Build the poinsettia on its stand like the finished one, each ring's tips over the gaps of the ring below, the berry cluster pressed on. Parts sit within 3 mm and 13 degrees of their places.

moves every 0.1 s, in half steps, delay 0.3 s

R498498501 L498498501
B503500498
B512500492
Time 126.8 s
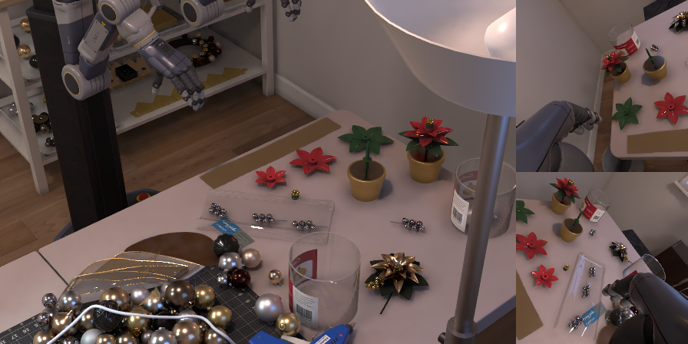C537 R449748641500600500591500459096t515488623i521606624m504606625r487607622l472604602e390757679 L502735714500600500409500541096t515512623i521394624m504394625r487393622l472396602e456750756

B524500483
L506504498 B534500476
B543500470
B549500466
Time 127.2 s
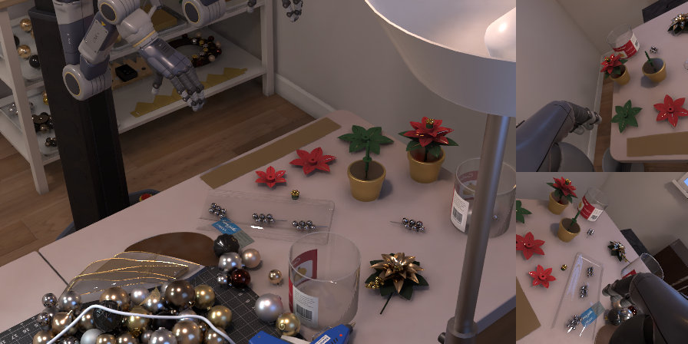C537 R450747638500600500590500456096t515488623i521606624m504606625r487607622l472604602e393757677 L505734709500600500410500544096t515512623i521394624m504394625r487393622l472396602e461749752

B552500463
B552500463
B550499465
B544499468
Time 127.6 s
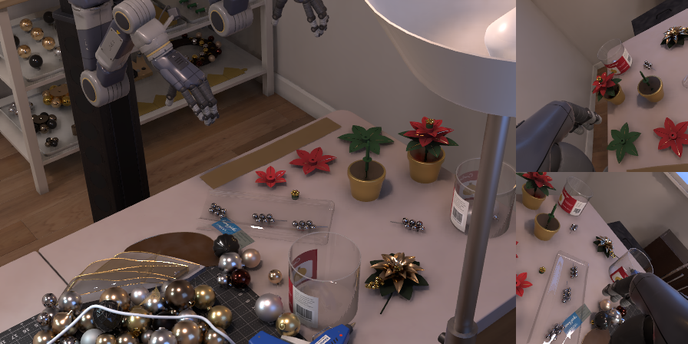C537 R460748622500600500585500447096t515488623i521606624m504606625r487607622l472604602e406757668 L522735688500600500415500553096t515512623i521394624m504394625r487393622l472396602e481750736

B537500473
B528501480
B517500488
hold
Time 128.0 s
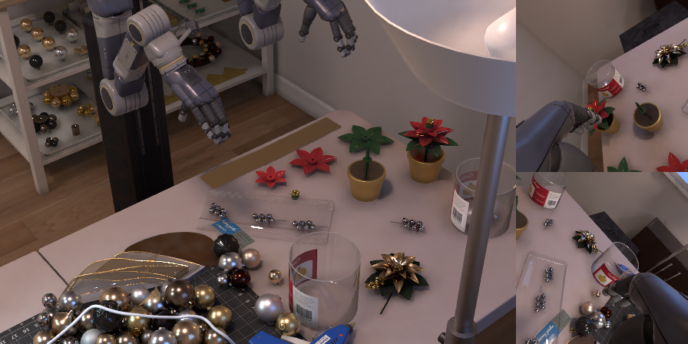C537 R466748607500600500579501439096t515488623i521606624m504606625r487607622l472604602e416757659 L534735667500600501421499561096t515512623i521394624m504394625r487393622l472396602e498750719

R495498506
hold
hold
hold
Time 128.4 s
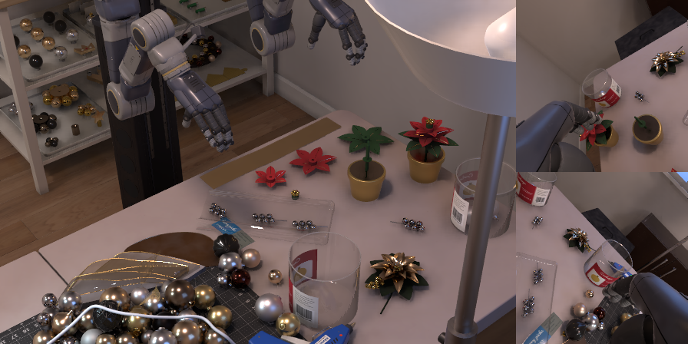C537 R467748604500600500578500438096t515488623i521606624m504606625r487607622l472604602e419757657 L536735662500600500422500562096t515512623i521394624m504394625r487393622l472396602e502750715

hold
hold
hold
hold
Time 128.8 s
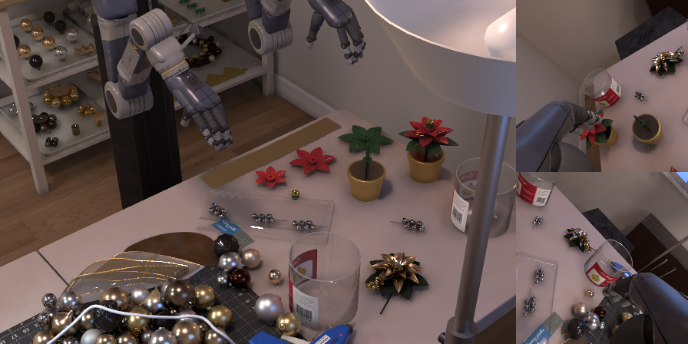C537 R467748604500600500578501438096t515488623i521606624m504606625r487607622l472604602e419757656 L536735662500600500422499562096t515512623i521394624m504394625r487393622l472396602e502750715

hold
hold
Lr500504501
Li501500500m501500500r500524499l501512505
